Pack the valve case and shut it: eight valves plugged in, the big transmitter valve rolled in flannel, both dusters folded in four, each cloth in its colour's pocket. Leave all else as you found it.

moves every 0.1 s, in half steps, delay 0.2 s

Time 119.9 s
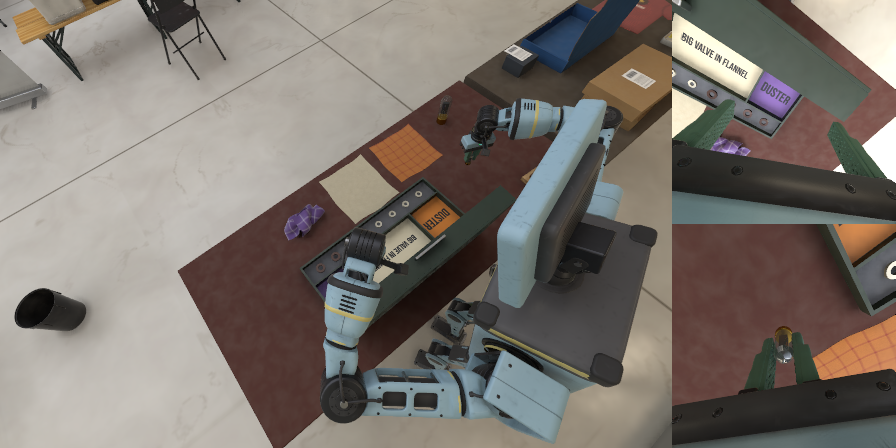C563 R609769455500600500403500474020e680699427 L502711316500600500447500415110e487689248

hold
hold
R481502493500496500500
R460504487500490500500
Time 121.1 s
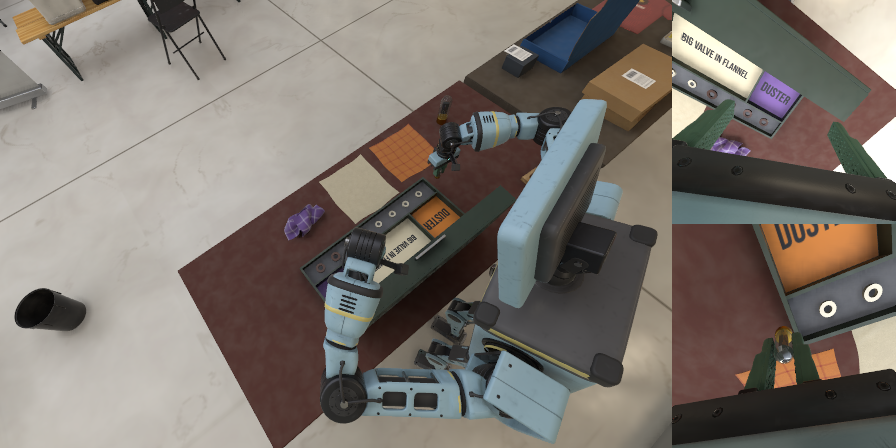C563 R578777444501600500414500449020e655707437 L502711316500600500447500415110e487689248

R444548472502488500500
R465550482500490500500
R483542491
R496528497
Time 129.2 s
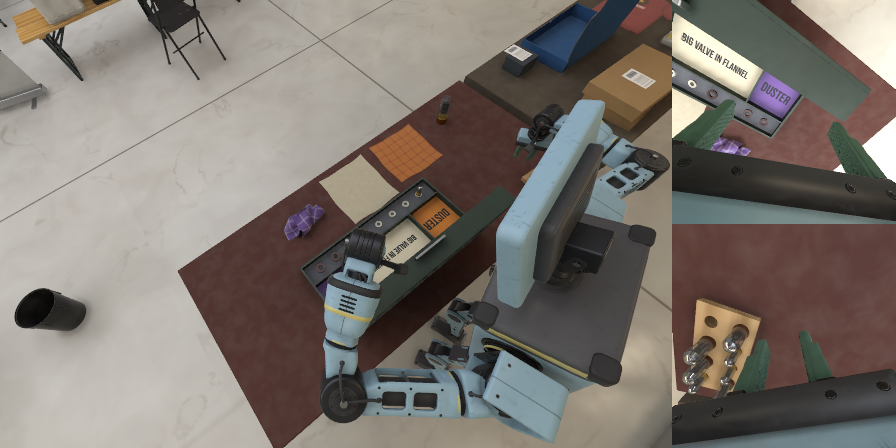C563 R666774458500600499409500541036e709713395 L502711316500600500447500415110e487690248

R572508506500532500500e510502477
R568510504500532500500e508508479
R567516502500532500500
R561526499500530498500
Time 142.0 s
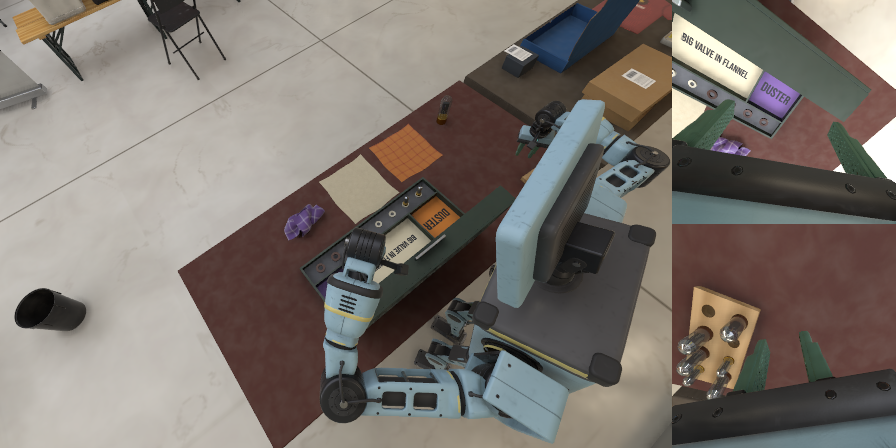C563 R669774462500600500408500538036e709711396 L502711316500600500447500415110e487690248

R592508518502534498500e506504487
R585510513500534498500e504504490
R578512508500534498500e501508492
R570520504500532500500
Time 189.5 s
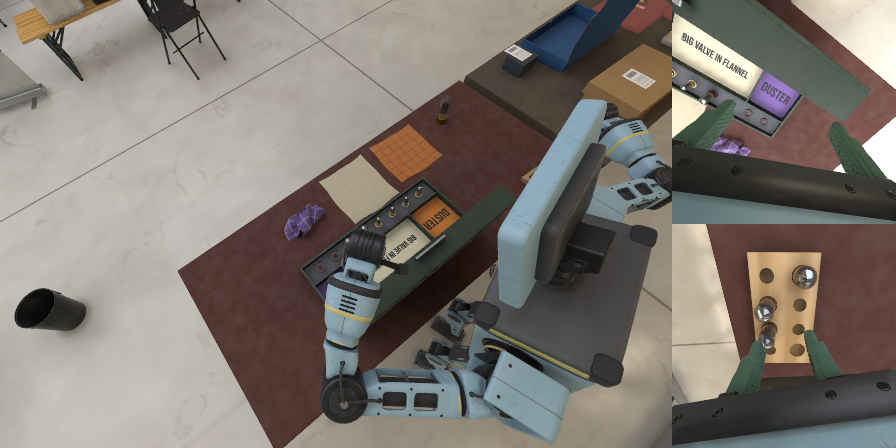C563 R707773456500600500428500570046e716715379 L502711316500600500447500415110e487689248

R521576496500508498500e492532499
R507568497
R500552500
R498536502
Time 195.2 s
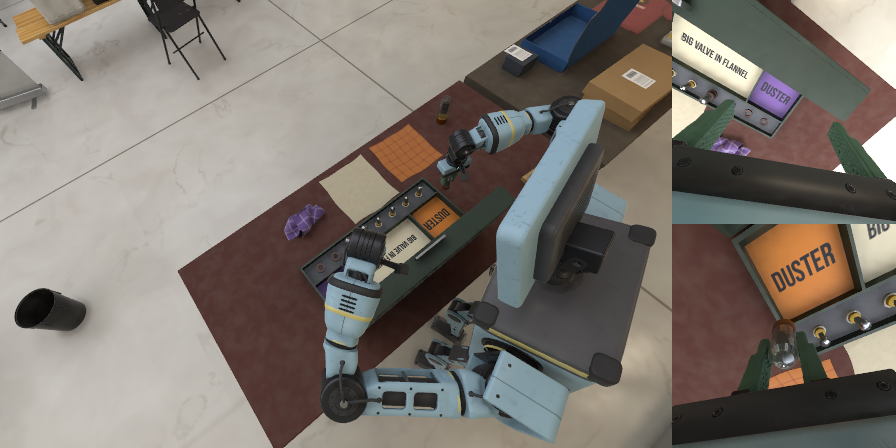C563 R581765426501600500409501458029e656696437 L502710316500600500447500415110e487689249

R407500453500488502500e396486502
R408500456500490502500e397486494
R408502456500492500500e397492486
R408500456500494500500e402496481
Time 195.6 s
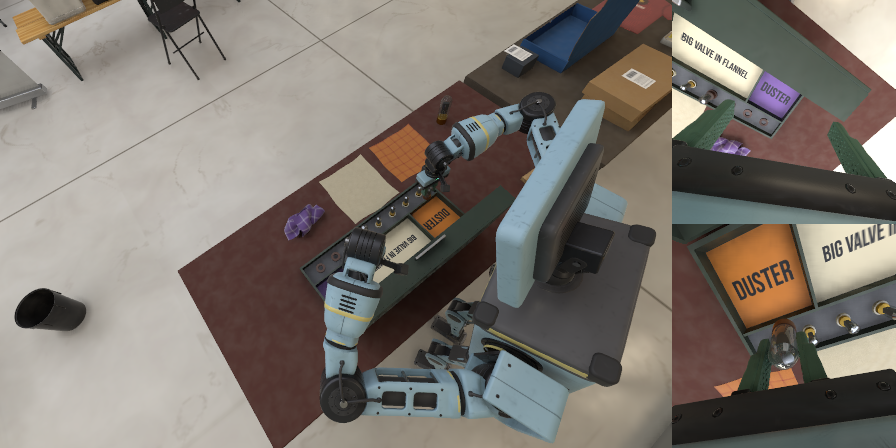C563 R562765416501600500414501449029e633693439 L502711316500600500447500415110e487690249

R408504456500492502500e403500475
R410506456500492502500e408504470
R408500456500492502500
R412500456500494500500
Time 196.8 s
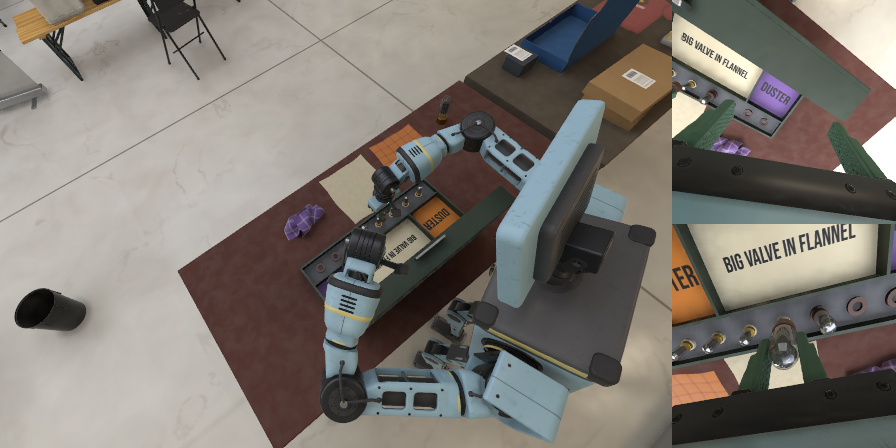C563 R520767395500600500421500439029e589694424 L502711316500600500447500415110e487690249

R500500500 B504510500
B507518499
B509524499
B510529499
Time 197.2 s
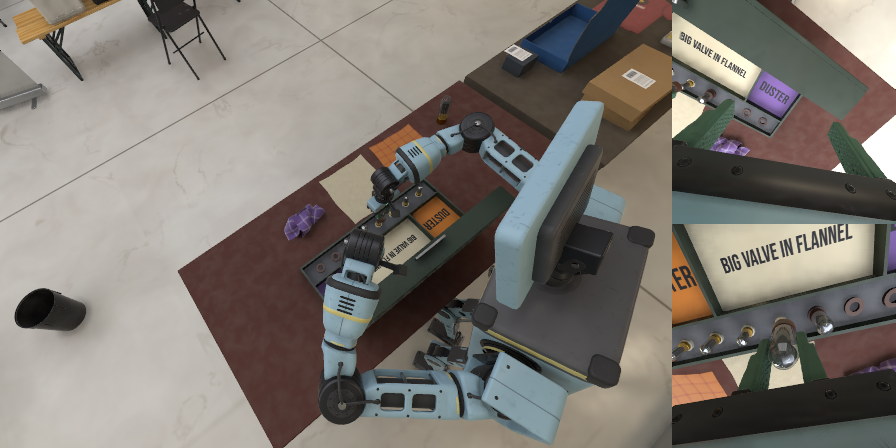C563 R518766394500600500420500439029e588694423 L500710315500600500447500415110e485690247

B511532500
B512533500
B512533499
B511530499
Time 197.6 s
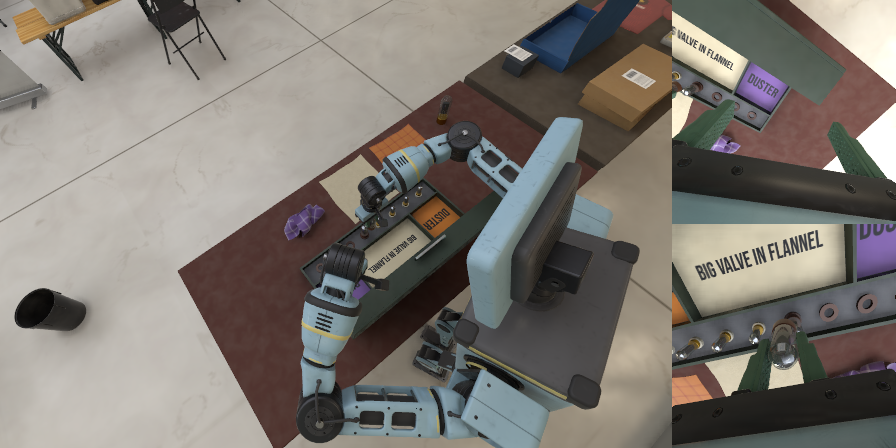C563 R507767385500600500420500439029e578694415 L489711306500600500447500416110e475690240

B509526499
B507520500
B505513500
hold
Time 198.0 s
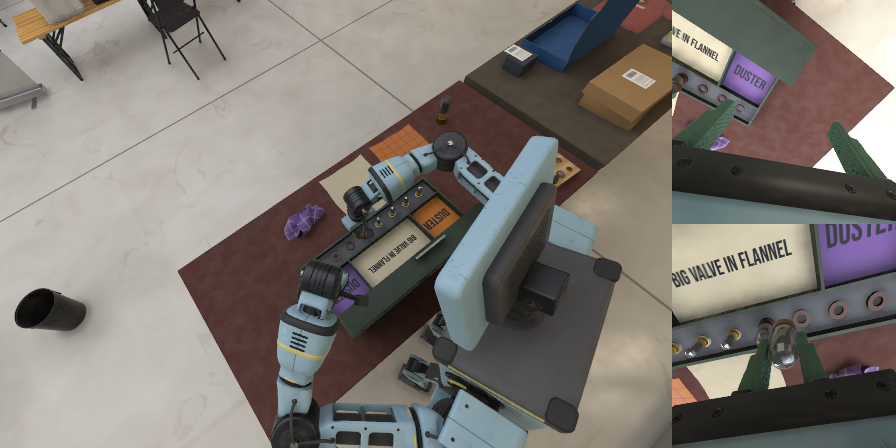C563 R497767377501600500420501440029e567694407 L478711298500600500446500416110e464690232

hold
hold
hold
hold
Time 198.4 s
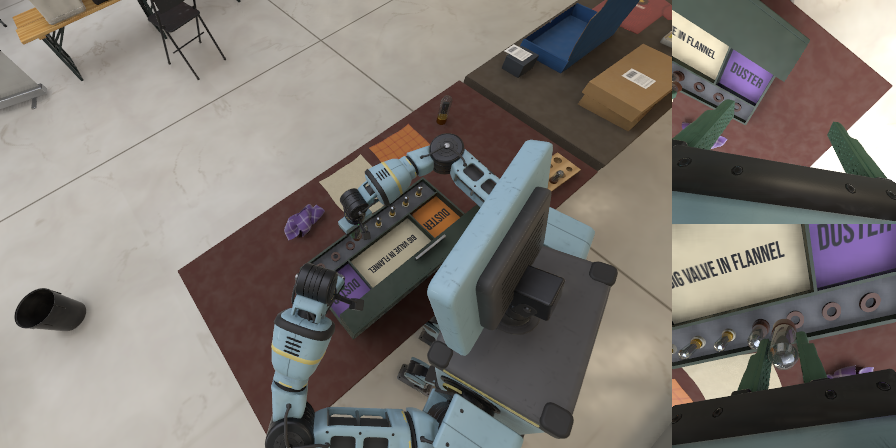C563 R495767376500600500420500440029e564694404 L477711297500600500446500416110e461690229

hold
hold
hold
R489516504
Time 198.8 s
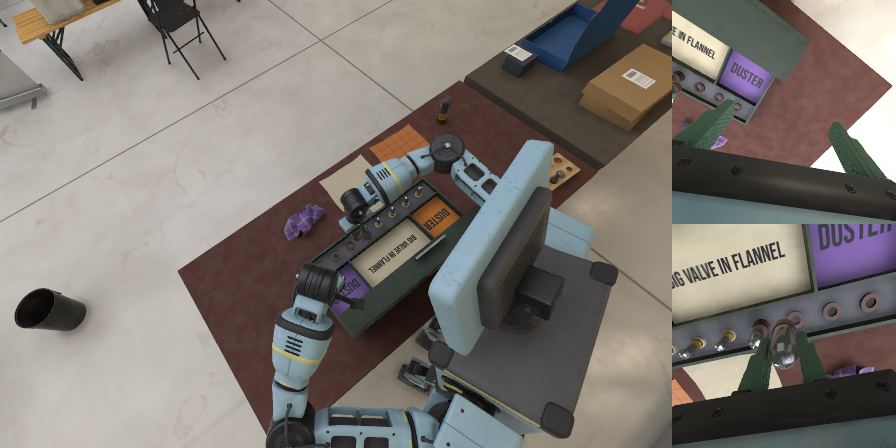C563 R495767376500600500420500440029e564694405 L476711297500600500446500416110e461690230

R476536508
R465562512
R463576514500498502500
R476570508
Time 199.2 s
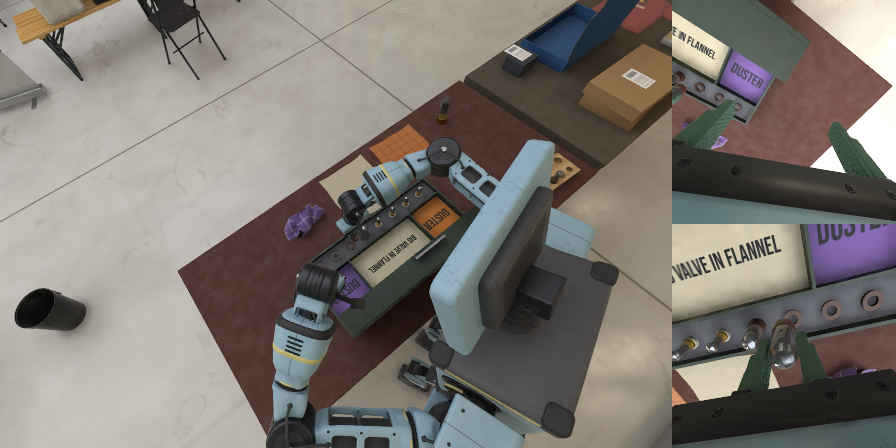C563 R492772377501600500420500440029e562696403 L477711297500600500446500416110e461690230

R493552503
R500536500
R502528500
R500514500
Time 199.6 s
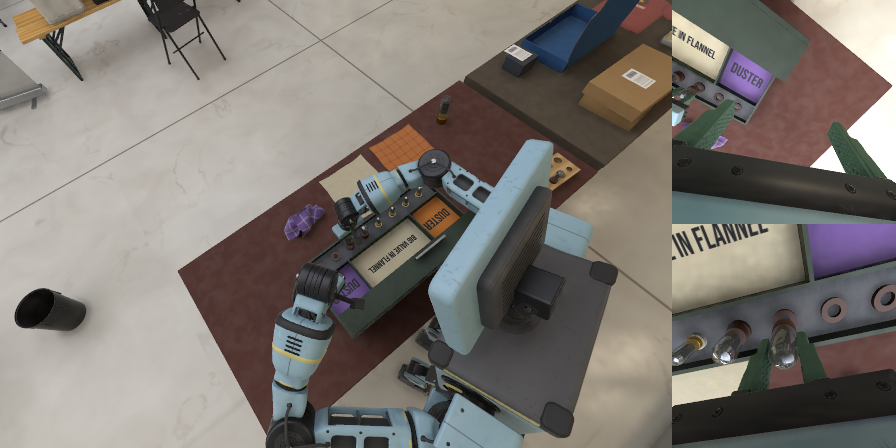C563 R488786379500600500421500439029e558706399 L477711297500600500446500416110e461690230

hold
R500500498
hold
hold
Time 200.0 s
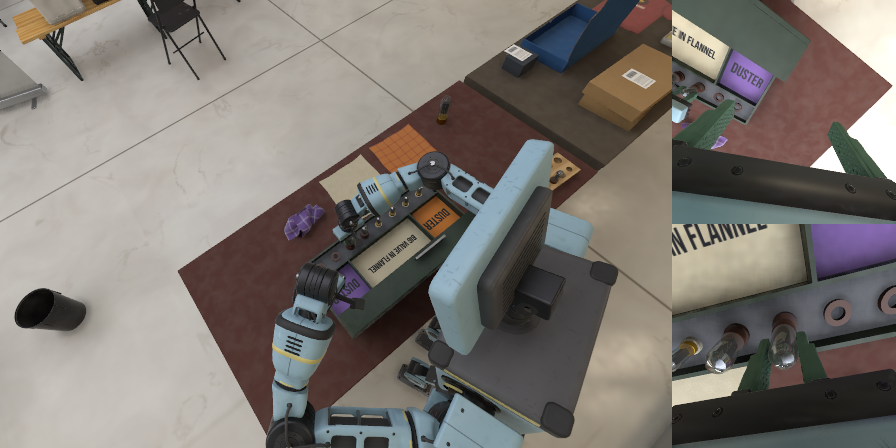C563 R488788379500600500421499439029e558707399 L477711297500600500446500416110e461690230

hold
R498502500
R496504499
R498506500
R500506500
R500508500
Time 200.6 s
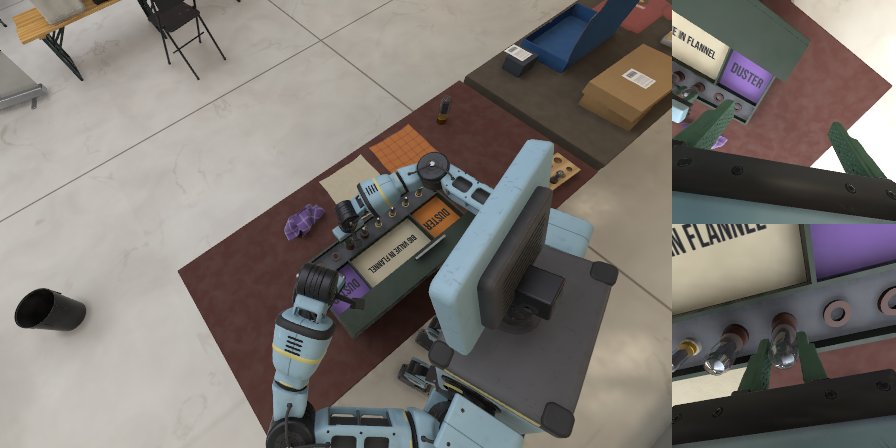C563 R487789378500600500421500439029e557708399 L477711297500600500446500416110e461690230

R500508500
R500508500
R500508500
R500510500
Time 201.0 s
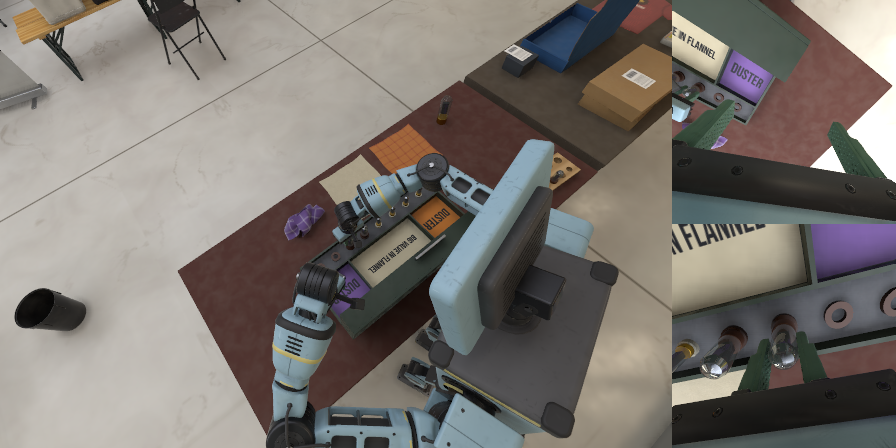C563 R487790378500600500421500439029e557708398 L477711297500600500446500416110e461690230

R500512500
R500514500
R500516500
R500518500
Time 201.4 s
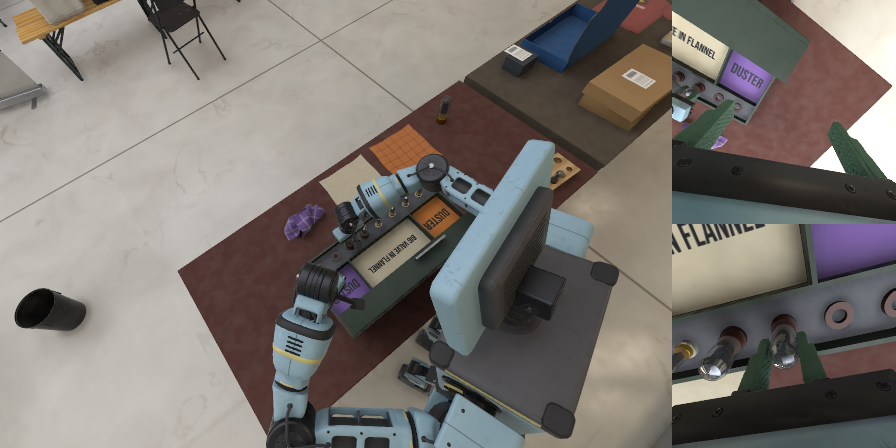C563 R487791378500600500421500439029e557709398 L477711297500600500446500416110e461690229

R500516500
hold
hold
hold
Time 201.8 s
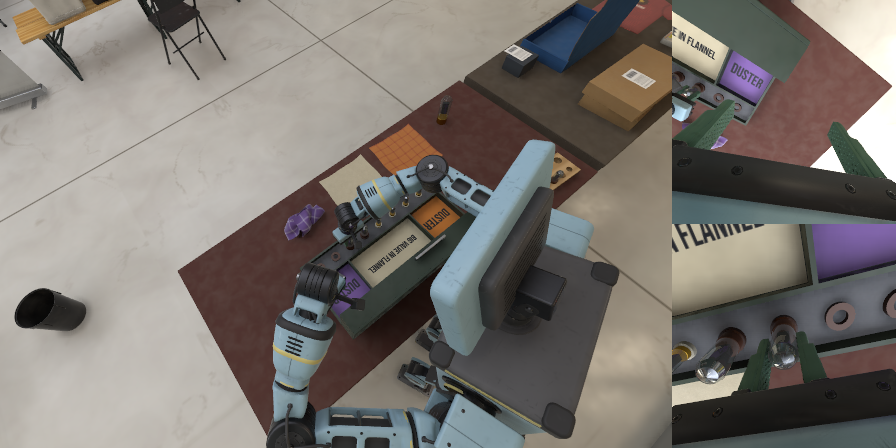C563 R487792378500600500421500439029e557709398 L477711297500600500446500416110e461690229

hold
R500510500
R500506500
R502500500
R502496500
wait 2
R500496500
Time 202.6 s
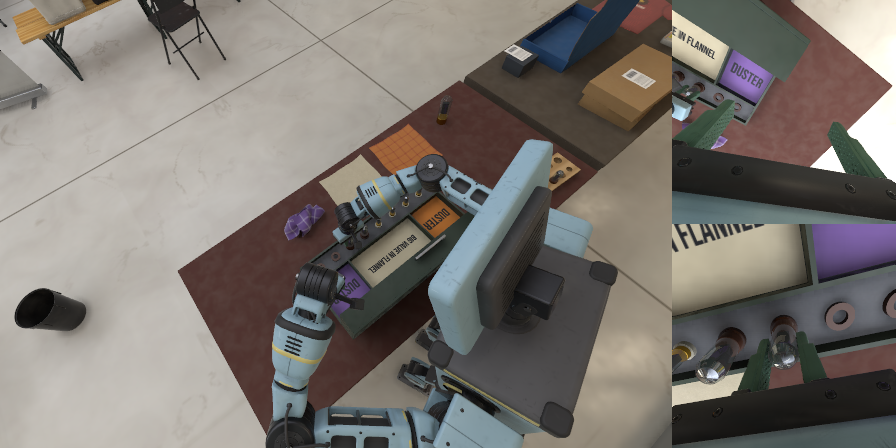C563 R487792378500600500421499439029e557709398 L476711297500600500446500416110e461690229

hold
hold
R500496500500500498517
hold
hold
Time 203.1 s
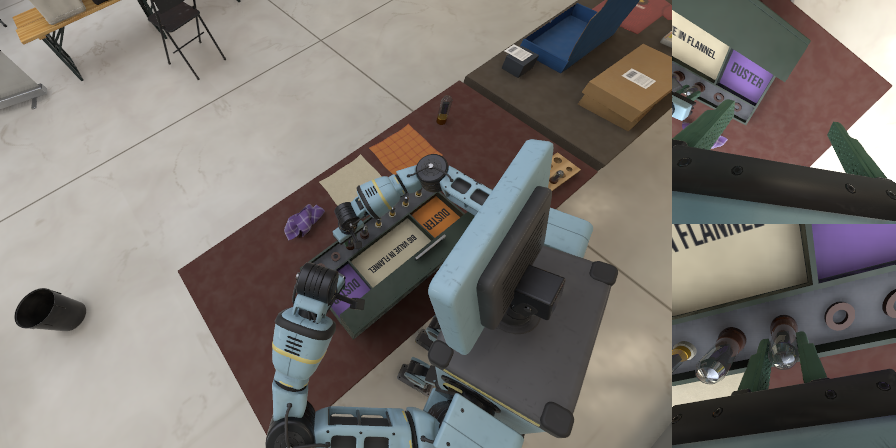C563 R487792378500600500421499439029e557709398 L477710297500600500446500416110e461690230

hold
hold
hold
R502504500500500500500
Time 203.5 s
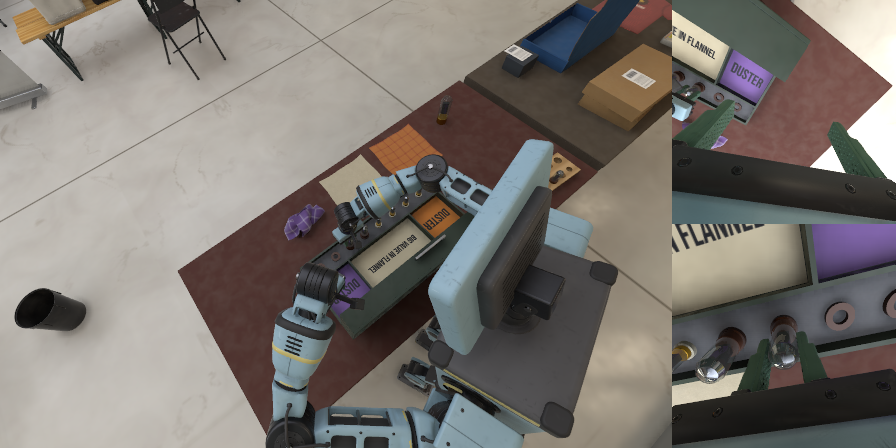C563 R487791378500600500421500439036e557709398 L477710297500600500446500416110e461690230

hold
hold
hold
R500480498
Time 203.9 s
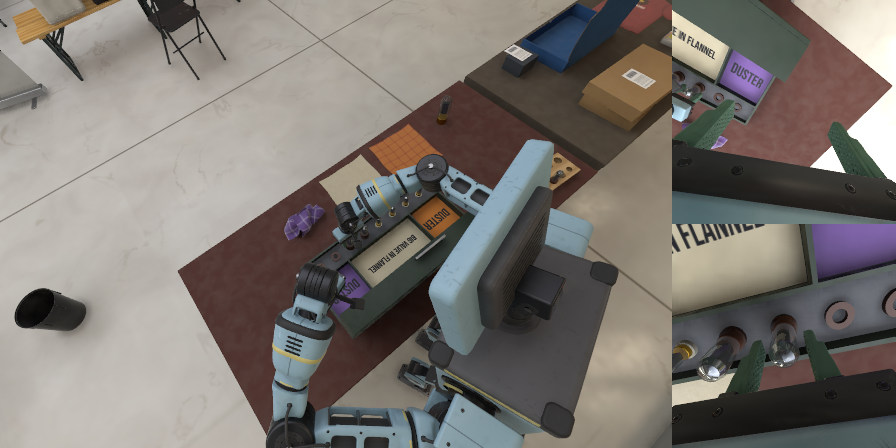C563 R487791378500600500421500439046e557709398 L477711297500600500446500416110e461690230

R502454500
R504426501
R515416497e517446517
R544426491
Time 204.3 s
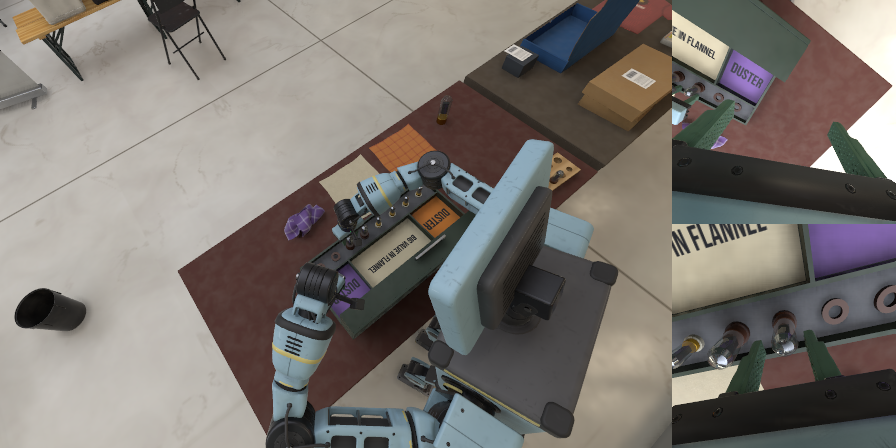C563 R488782378500600500421500439046e558704400 L477711297500600500446500416110e461690229

R575450491
R591472504
R594486520500502500500
R593494535500506500500
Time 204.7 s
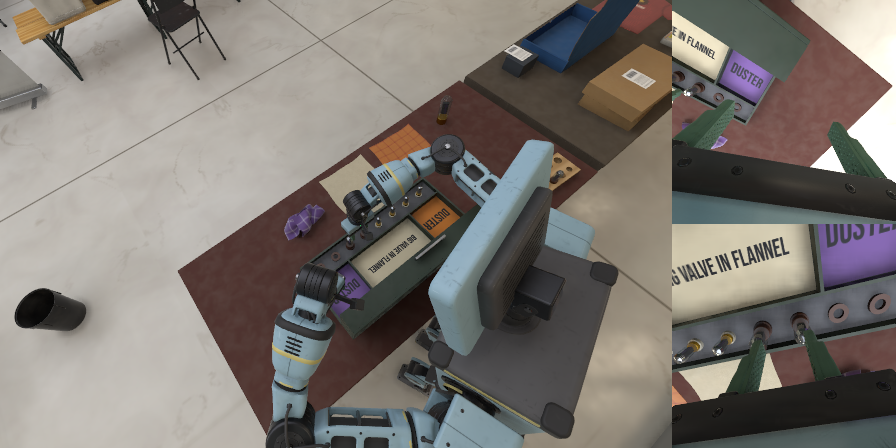C563 R499771377500600500421500439046e566696405 L476711297500600500446500416110e461690229

R591496546500506498500
R588498552500506498500
R586500554e593496524
R588498556500504498500e600496520
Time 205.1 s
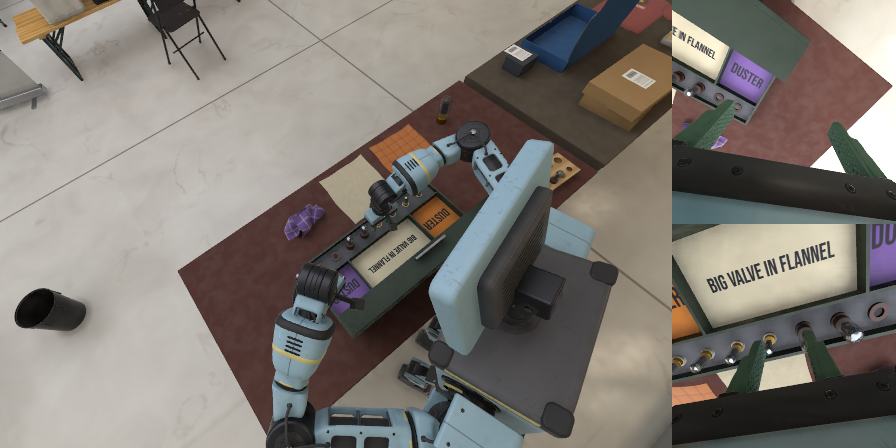C563 R519769385499600501419500442046e585694415 L477711297500600500446500416110e461690229

R583496557500506498500e600500511
R583496559500506500500e601504505
R583498557500504500500e598506499
R583500557498504498500
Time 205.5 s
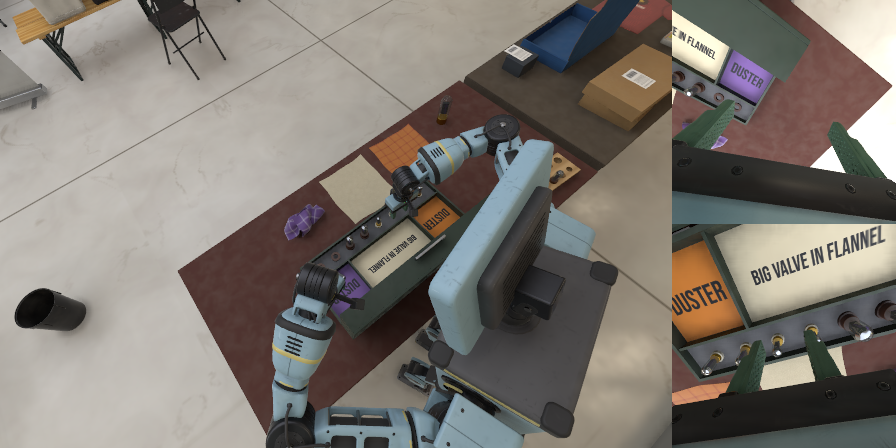C563 R537768398499600501416500445046e606694419 L477710297500600500446500416110e461690229

R581494559500506500500
R586500556500506498500
R586498554500506498500
R584498553500506498500
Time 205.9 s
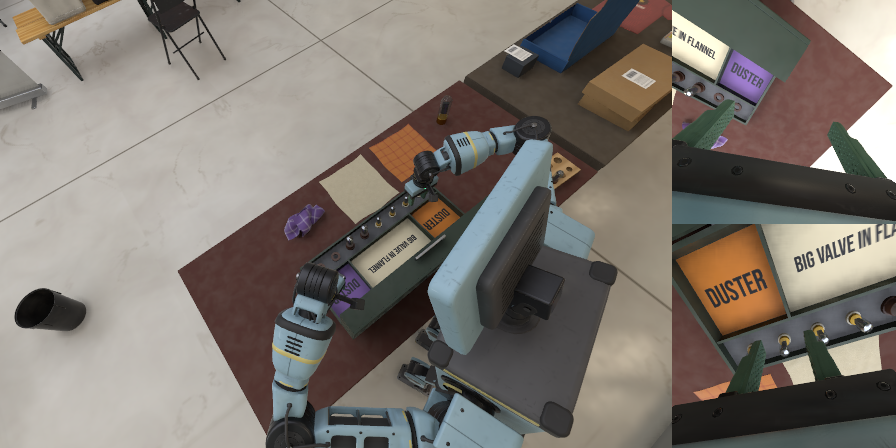C563 R555768411500600500414500448046e628696418 L477711297500600500446500416110e461690230

R588498554500510498500
R588500552500514500500
R586502552502518500500
R586502552502520498500
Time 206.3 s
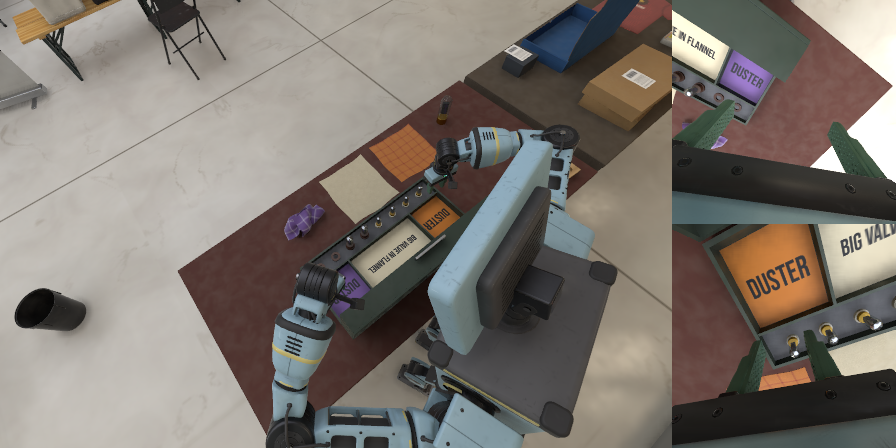C563 R576767424500600500411500455046e652701409 L477711297500600500446500416110e461690230

R587500550500520498500
R589500548500520500500e556520459
R589500546500518500500e546520459
R589502546500518500500e539514464
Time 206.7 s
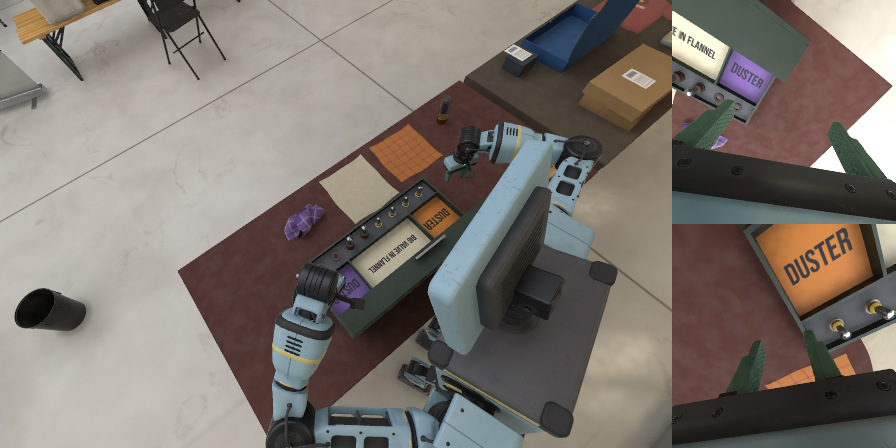C563 R593767433500600500406500467046e662703403 L477711297500600500446500416110e461690230

R590504544500520498500e534512465
R588498544502520500500e530508469
R592502541500520498500e528510468
R593498539500522500500e523510472
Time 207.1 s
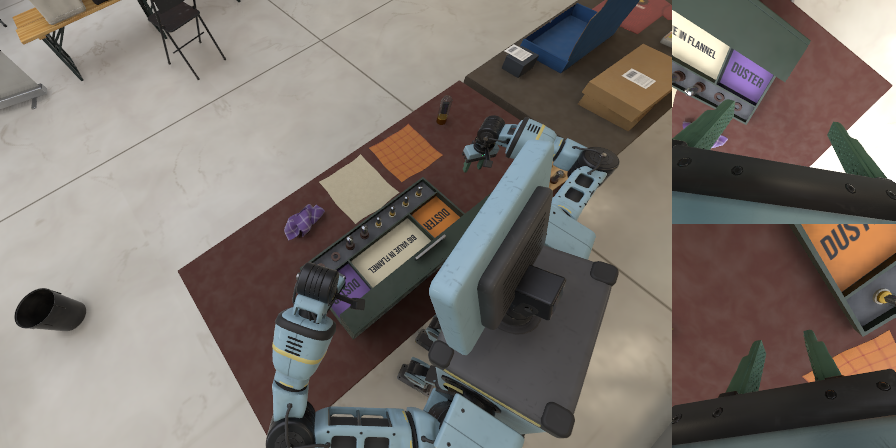C563 R613768443500600500402500481046e671707395 L477711297500600500446500416110e461689229

R591500534500524500500e518508477
R592500528500528498500e518504477
R592500520502532498500e518504477
R594504510500534500500e522504469
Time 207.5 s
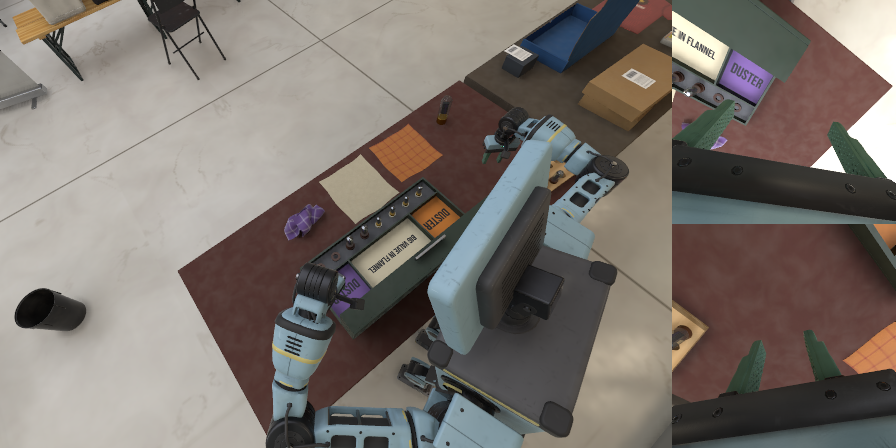C563 R633767452500600500400500498046e676709388 L477711297500600500446500416110e461690230

R597502505500534500500e522504467
R599502501500534498500e520508467
R600504497500534498500e518508469
R599506491500532500500e518506469
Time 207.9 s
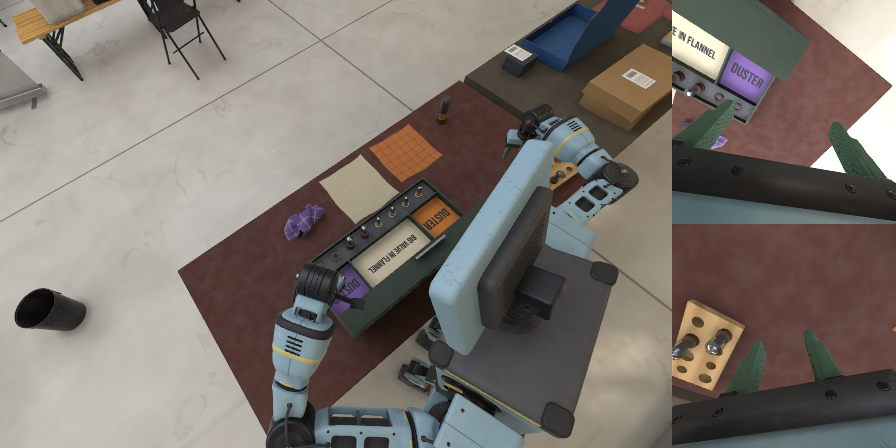C563 R654768454500600500403500523046e681710382 L477711297500600500446500416110e461690229

R600506487502532500500e518504469
R598508485502534500500e515504472
R594512484500534498500e510506475
R590512485500534498500
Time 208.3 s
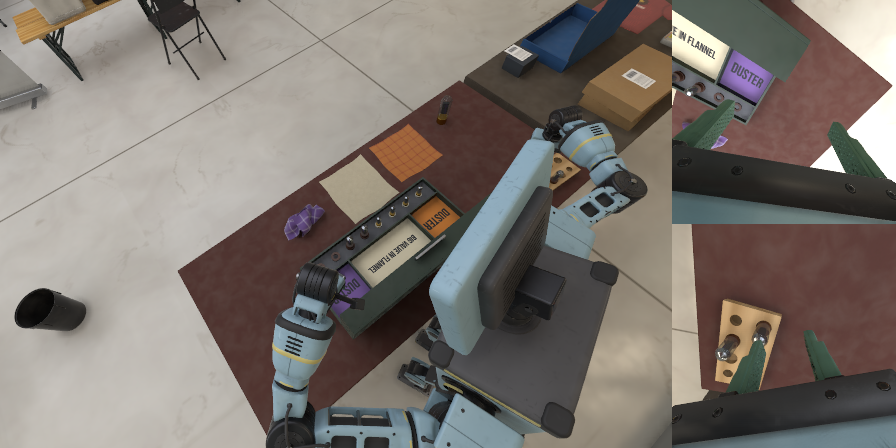C563 R675769452500600501412500547046e684711376 L477711297500600500446500416110e461689229

R584516486500532500500
R579520487500532500500
R571528490500532500500e497512506
R556550496500526500500e490524510
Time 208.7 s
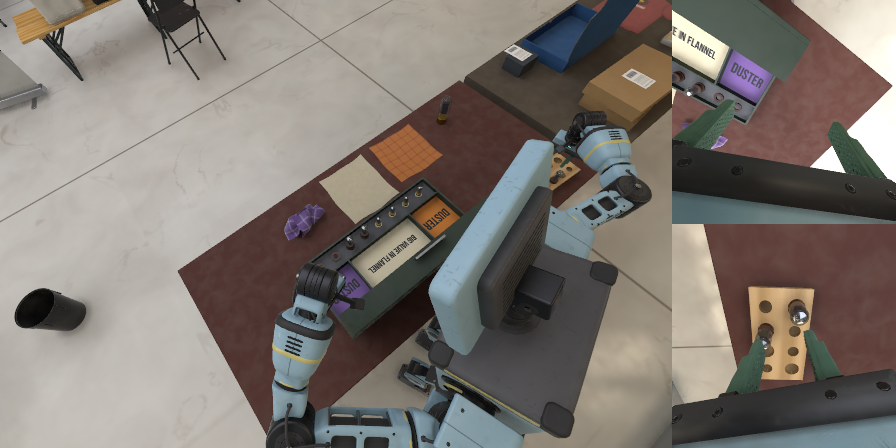C563 R695772449500600500426500568046e686712372 L477711297500600500446500416110e461690230

R539572497500516498500e487532514
R521576498500508498500
R506570499
R500554500
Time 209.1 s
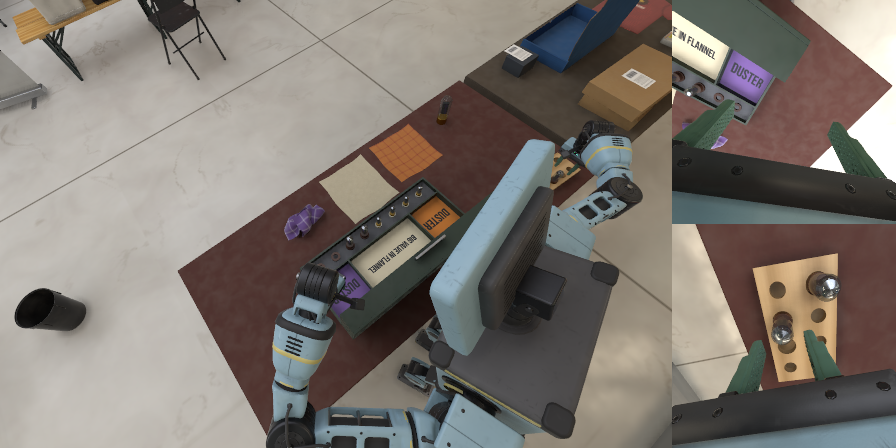C563 R706785447500600500438500579046e684716374 L477711297500600500446500416110e461689229

R500538500
R500518500
R500506500
hold
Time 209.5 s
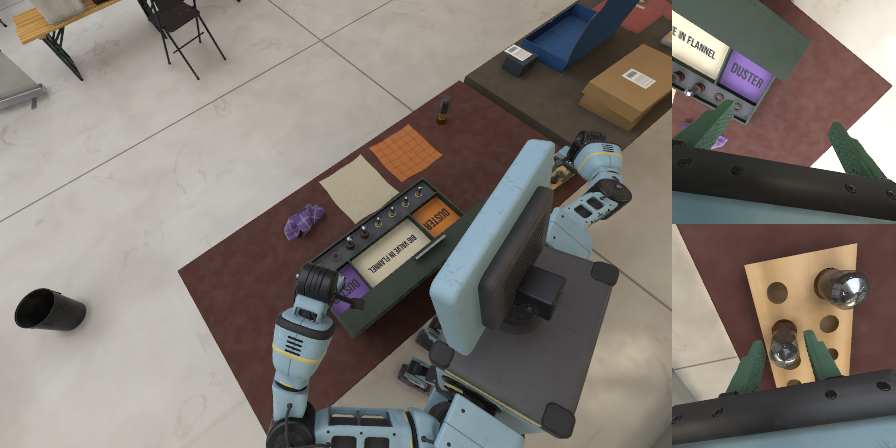C563 R706795447500600500439500579046e682721376 L477711297500600500446500416110e461690229

R500500500
R500500500500500500495
hold
R500500500500500500495
R500500500500500500495
